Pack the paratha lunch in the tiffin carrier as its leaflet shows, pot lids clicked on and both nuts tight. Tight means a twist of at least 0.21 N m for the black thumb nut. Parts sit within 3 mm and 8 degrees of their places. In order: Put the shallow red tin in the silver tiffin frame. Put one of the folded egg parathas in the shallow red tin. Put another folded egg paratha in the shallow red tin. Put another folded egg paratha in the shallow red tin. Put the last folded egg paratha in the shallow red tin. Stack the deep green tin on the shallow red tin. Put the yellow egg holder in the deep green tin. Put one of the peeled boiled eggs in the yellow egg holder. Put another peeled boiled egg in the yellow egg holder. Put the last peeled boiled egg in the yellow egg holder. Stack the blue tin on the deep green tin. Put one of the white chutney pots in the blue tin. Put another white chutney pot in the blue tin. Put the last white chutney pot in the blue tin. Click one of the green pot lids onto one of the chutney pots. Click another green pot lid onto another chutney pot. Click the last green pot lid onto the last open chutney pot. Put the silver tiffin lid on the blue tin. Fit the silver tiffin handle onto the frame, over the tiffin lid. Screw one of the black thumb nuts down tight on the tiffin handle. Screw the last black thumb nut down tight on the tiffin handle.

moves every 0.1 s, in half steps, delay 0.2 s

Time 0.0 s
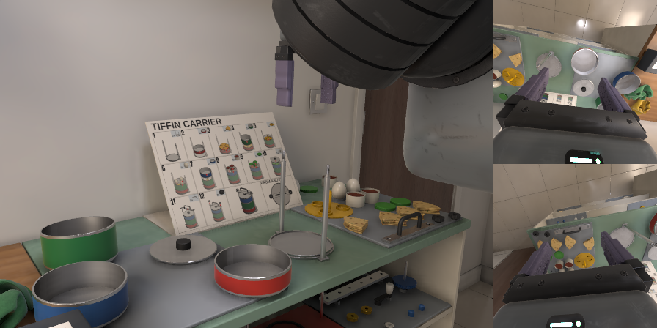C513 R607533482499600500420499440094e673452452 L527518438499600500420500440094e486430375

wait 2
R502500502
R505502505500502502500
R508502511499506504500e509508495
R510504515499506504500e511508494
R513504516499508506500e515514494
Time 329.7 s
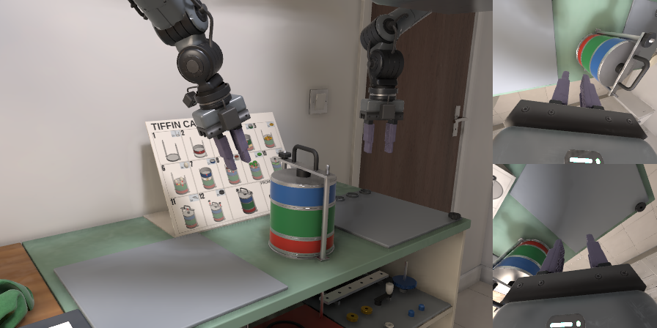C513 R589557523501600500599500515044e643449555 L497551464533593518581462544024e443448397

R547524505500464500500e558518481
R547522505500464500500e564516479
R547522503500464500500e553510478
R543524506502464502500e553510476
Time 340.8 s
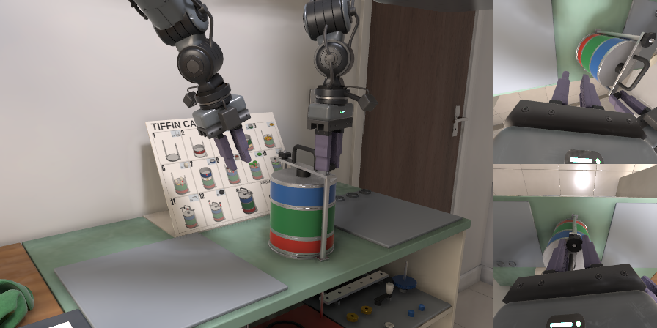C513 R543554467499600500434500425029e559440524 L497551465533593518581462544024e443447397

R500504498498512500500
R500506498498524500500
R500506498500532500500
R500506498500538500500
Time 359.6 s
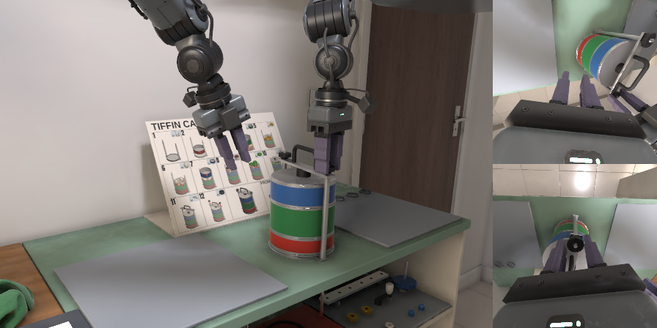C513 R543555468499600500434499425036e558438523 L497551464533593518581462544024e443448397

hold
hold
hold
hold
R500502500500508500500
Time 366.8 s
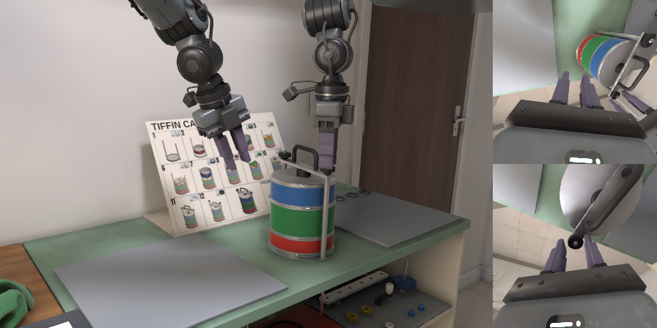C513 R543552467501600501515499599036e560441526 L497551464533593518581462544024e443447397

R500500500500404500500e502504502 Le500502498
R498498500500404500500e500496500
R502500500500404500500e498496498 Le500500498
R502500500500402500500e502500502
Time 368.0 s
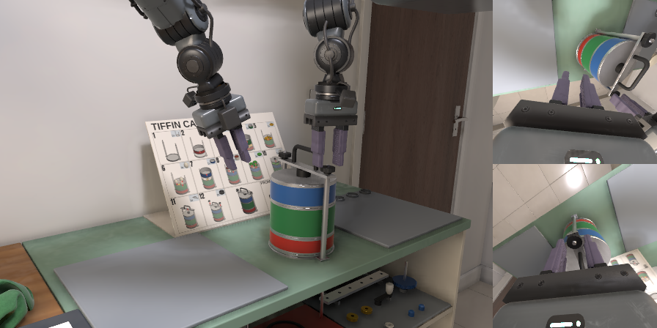C513 R543552467499600500411499453036e560440526 L497551464533593518581462544024e443447397

R500512500500468500500e495500495
R500514502500480500500 Le501506496
R501512504
R500506500500498500500
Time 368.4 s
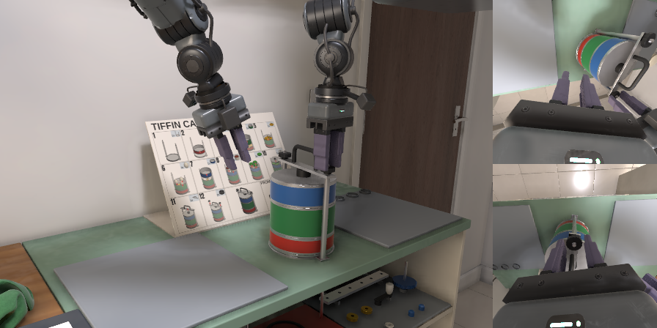C513 R543554467499600500432499427036e559439524 L497551464533593518581462544024e443447397

hold
hold
hold
R500498500500500500464
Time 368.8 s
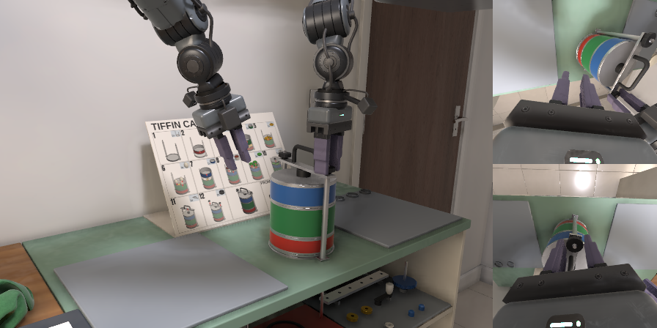C513 R543556467499600500434499425036e559440524 L497551464533593518581462544024e443448396

hold
R500500500
hold
hold
hold
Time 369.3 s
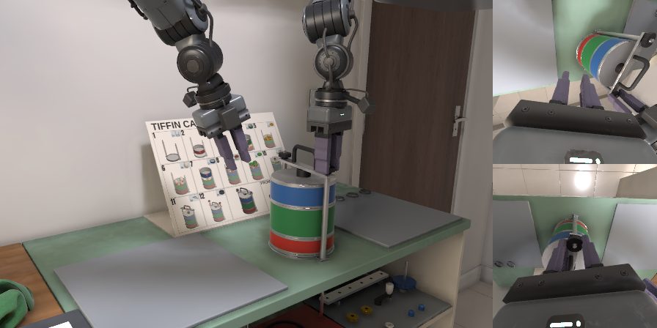C513 R543555468499600500434499425029e559440524 L497551464533593518581462544024e443448396

R500502500500508500500
R500502500500524500500
R502504500500542500500
R502504498500560500500
R502504498500578500500
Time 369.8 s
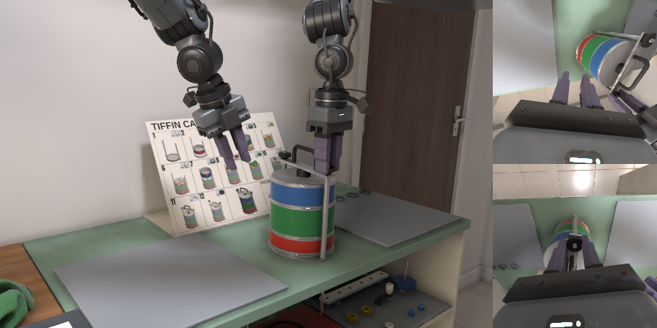C513 R543555468499600500425499434029e559441525 L497551464533593518581462544024e443448396

R502504498498590500500
R502502498498598500500
R500502498500600500500
R500502498500600500500
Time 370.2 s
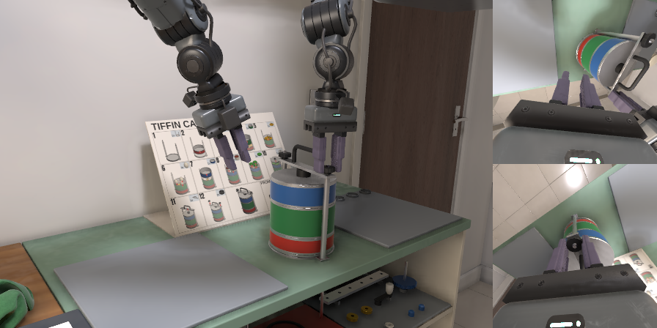C513 R543555468499600501401499489029e562447528 L497551465533593518581462544024e443448396

R500502498498602500500
R500502498498600502500
R498502498500600500500
R498502498500600500500e508522503
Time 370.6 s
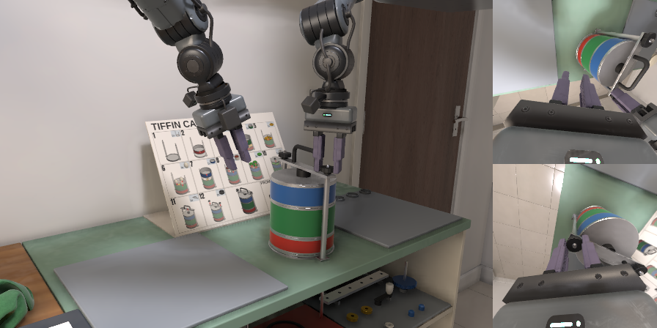C513 R543555468500600501421499561029e566454530 L497551464533593518581462544024e443448396

R498502500500600502500e498500500
R496502501500600502500
R496502501500602500500e498496498
R496502501500602500500e496492499
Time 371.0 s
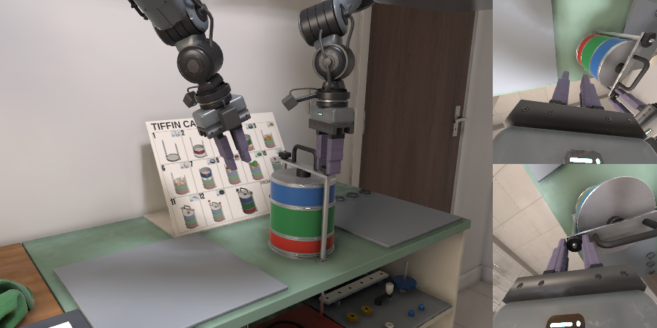C513 R543555468500600501485499599029e567457530 L497551464533593518581462544024e443448396

R496502501500600502500e502506502
R496502501500600502500e500500500
R496502503500600500500
R496502503500600500500e502504502
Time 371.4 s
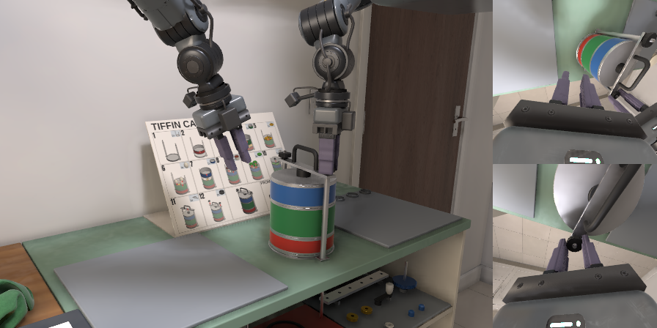C513 R543556467501600500558500582029e566456530 L497551464533593518581462544024e443448396

R498502502500600502500e496494499
R498502502500600502500e502504500
R498502502500600500500e500500500
R498502502500598500500e500498498
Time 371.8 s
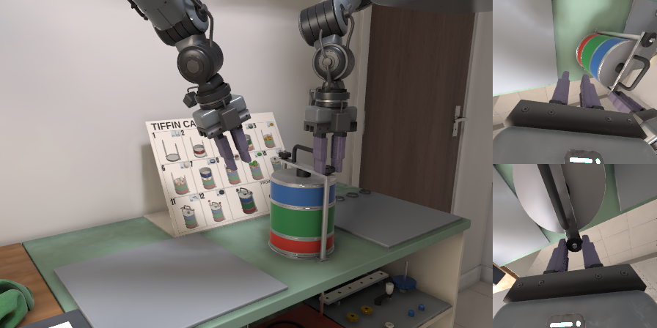C513 R543556467500600500598500519029e567457530 L497551464533593518581462544024e443448396

R498502502500598500500e504508501
R500500502500600500500e498498498
R500500502500600500500
R500500502500598500500e498494498
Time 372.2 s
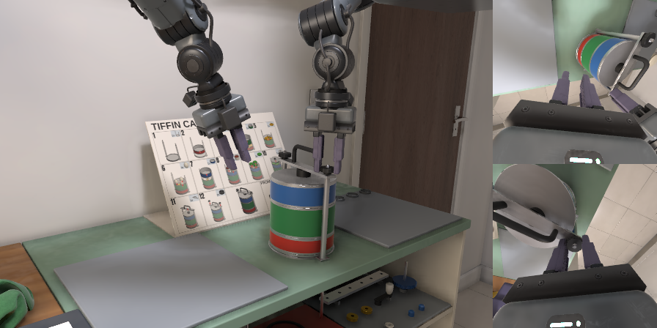C513 R543556467500600499584500446029e566456530 L497551464533593518581462544024e443448396

R500500502500598500500e495490497
R500500502500592500500e504506501
R502500502500580500500e508518503
R502500502500562500500
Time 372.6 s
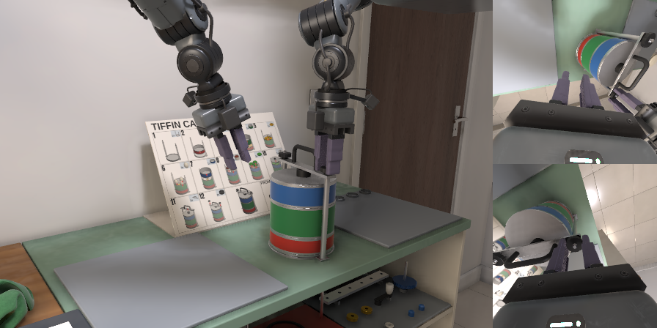C513 R543556467499600500524500403029e567457530 L497551464533593518581462544024e443448396

R502500502500542500500
R502500500500524500500
R502500500500510500500
hold
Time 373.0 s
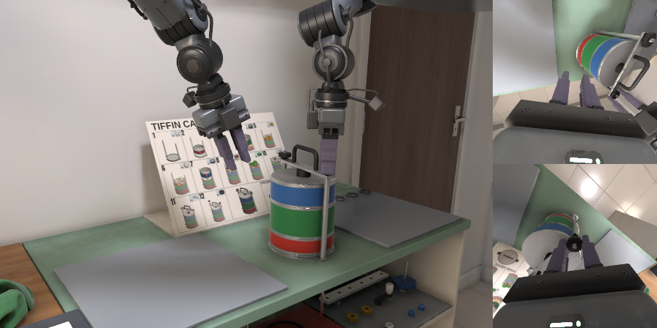C513 R543556467499600500482500402029e568460531 L497551464533593518581462544024e443448396

hold
R502500500500500500514
R502500500500500500507
hold
hold
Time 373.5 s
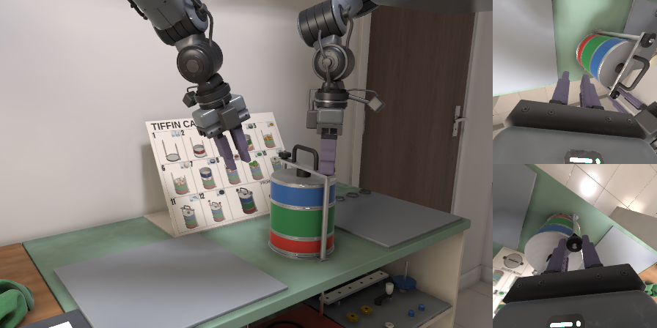C513 R543556467499600500479500402029e568460531 L497551464533593518581462544024e443448396

hold
R498500500
hold
hold
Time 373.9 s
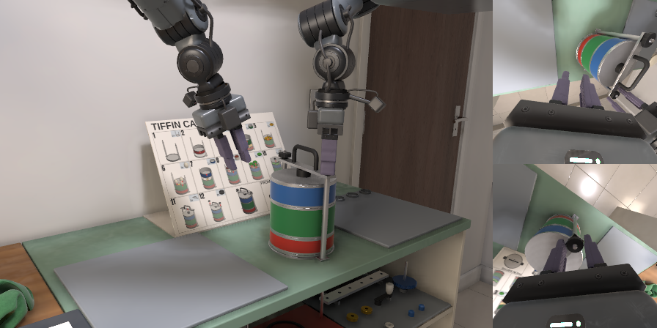C513 R543556467499600500479500402036e568460531 L497551464533593518581462544024e443448396

R500498500500496500500
R500490500500494500500
R500486500500486500500e492478499
R500486500500474500500e485458496
R500488500500458498500e483456494
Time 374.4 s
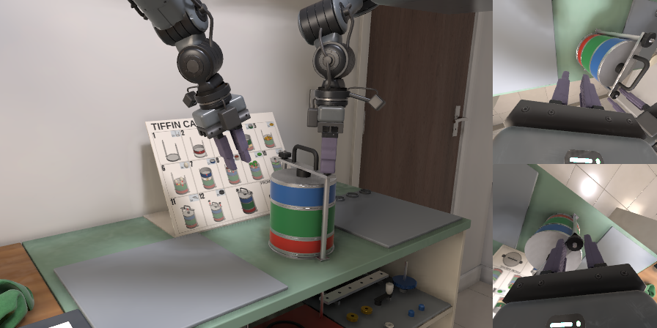C513 R543554467499600500485500401036e567457531 L497551464533593518581462544024e443448396

R498494500500440498500e487468494
R500500500500424500500e489476494
R500500498500412500500e493486497
R502500500500406500500
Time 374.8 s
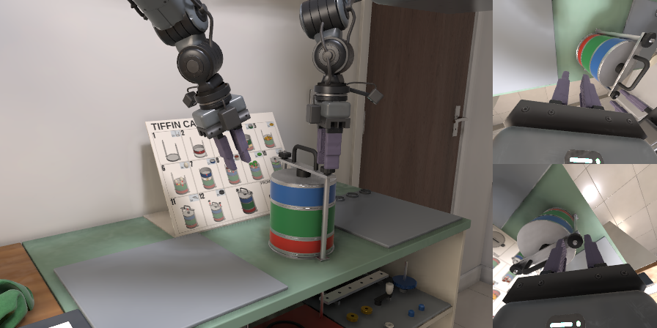C513 R543552467500600500529500404036e564450529 L497551464533593518581462544024e443448396

R500498500500404500500
R500500500500404500500
R500500498500404500500
R500500500500404500500e486466488
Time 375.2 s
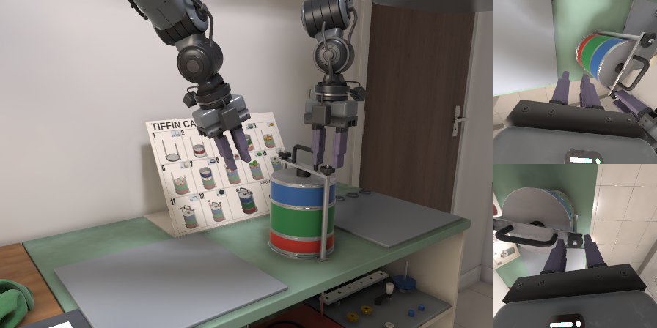C513 R543552467500600500586500449036e563446528 L497551464533593518581462544024e443448396

R500500500500404500500
R500500500500404500500e493482493 Le500498500
R500500500500404500500e500498502
R500500502500402500500e503508504 Le500500500
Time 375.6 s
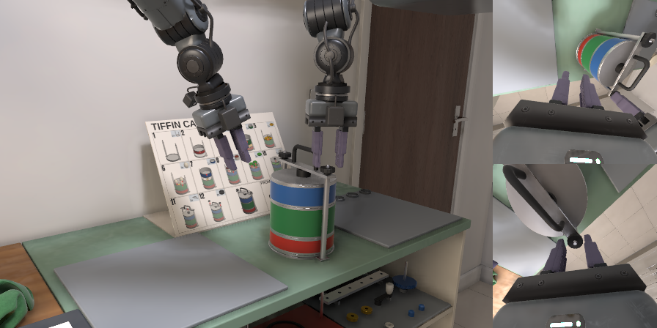C513 R543552467500600500598500520036e560440526 L497551464533593518581462544024e443448396

R500500500500402500500
R500500500500404500500e502504502 Le500498500
R500500500500404500500e500502500 Le500498500
R500500500500404500500e503504504
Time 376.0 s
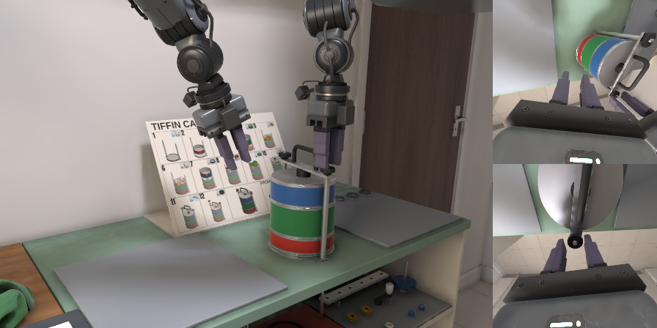C513 R543552468500600500558500582036e560441526 L497551464533593518581462544024e443448396

R498500500500404500500e502504500
R500500498500404500500e500500498
R500500500500404500500e502504500
R500500500500404500500
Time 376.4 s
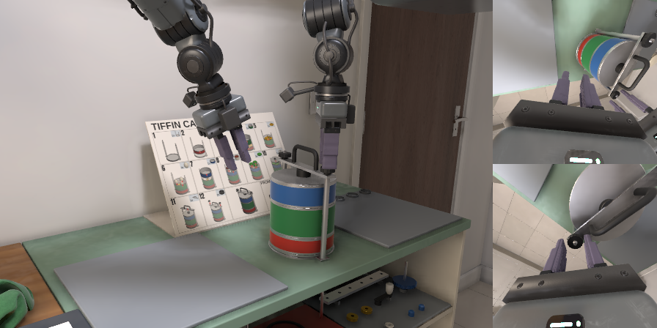C513 R543552467500600501487499599036e560441526 L497551464533593518581462544024e443448396

R500500500500404500500e500500500
R500500500500402500500e500500502
R502500500500402500500e500498502 Le500496502
R500498500500404500500e503502504
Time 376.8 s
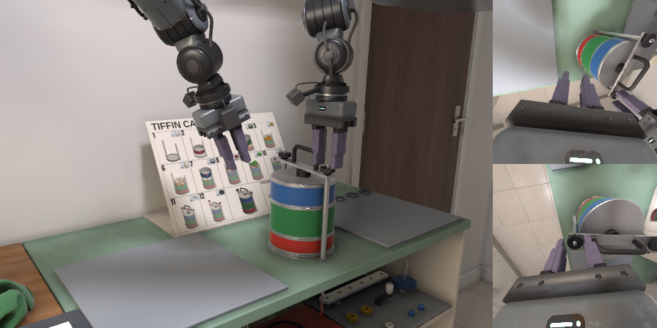C513 R543553467500600501423500564036e560441526 L497551464533593518581462544024e443448396

R500500500500404500500
R500502500500404500500e500500500
R498500500500404500500e500500502
R500500500500410500500e495490497
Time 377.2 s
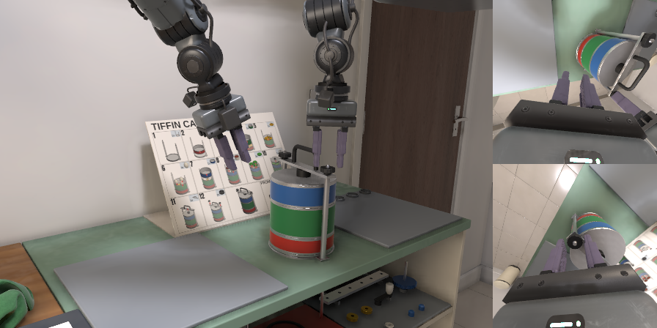C513 R543552467499600500400499495036e560441526 L497551464533593518581462544024e443448397

R500500500500418500500e493478491
R500504500500434500500
R498510500500452500500
R500514500500468500500
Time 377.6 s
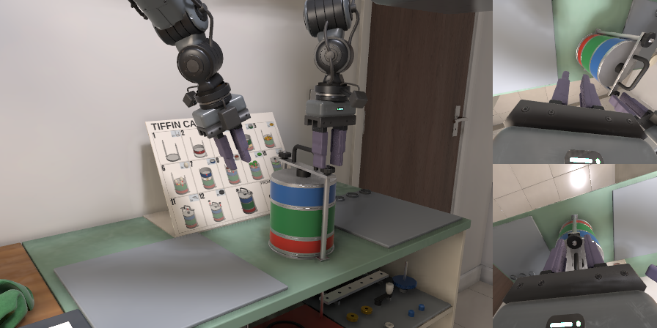C513 R543553467499600500422499438036e559438524 L497551465533593518581462544024e443448396

R500514500500482500500
R500510500500490500500
R500506500
hold
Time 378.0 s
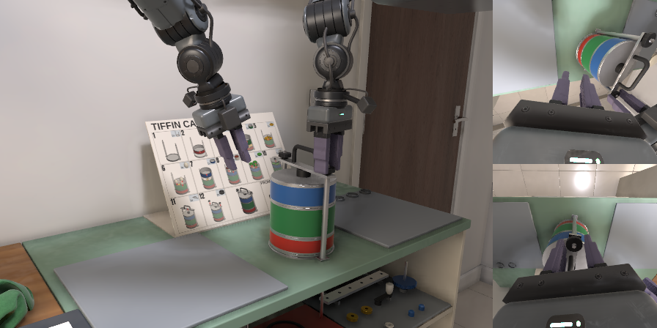C513 R543556467499600500434499425036e558438523 L497551464533593518581462544024e443448396

hold
hold
hold
R500500502500500500464
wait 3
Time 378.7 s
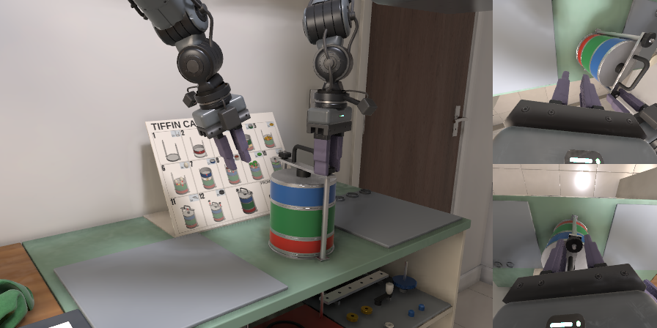C513 R543556467499600500434499425036e558438523 L497551464533593518581462544024e443448396

hold
hold
R500498500500504500500
R500500500500516500500
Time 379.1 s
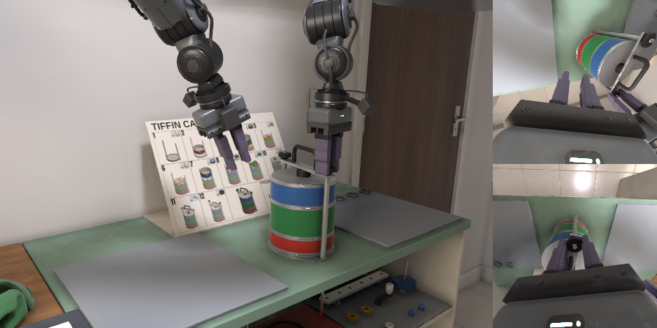C513 R543556467499600500434499425029e558438523 L497551464533593518581462544024e443448396

R500500500500532500500
R500498498500548500500e513530516
R500498500500562500500e522546525 Le500498502
R500498500500576500500e521542521
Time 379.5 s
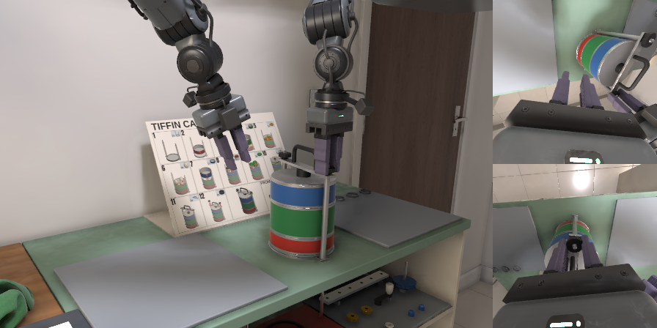C513 R543556468499600500422499438029e559442525 L497551464533593518581462544024e443449396

R500498498500586500500e516532516
R500498498498590500500e514526512
R498498498498590500500
R498498498500590500500
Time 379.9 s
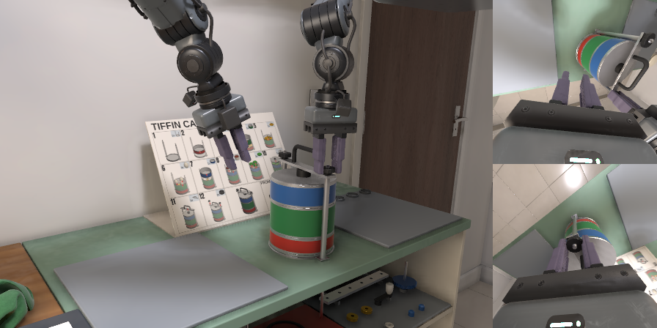C513 R543556468499600501400499493029e563450528 L497551464533593518581462544024e443448397

R498498498500590500500e507514505
R498498498498590500500e507510505
R498498500498590502500
R496498501500590502500
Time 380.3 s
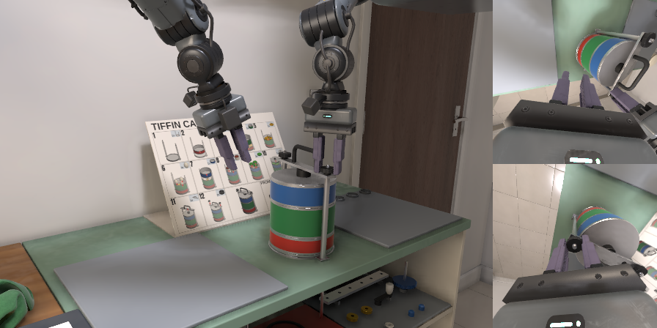C513 R543556468500600501419500559029e565454530 L497551464533593518581462544024e443448396

R496498501500590500500e507512503
R496498501500590500500e504506501
R496498501500590500500e498490498
R496496503500590502500e498492500
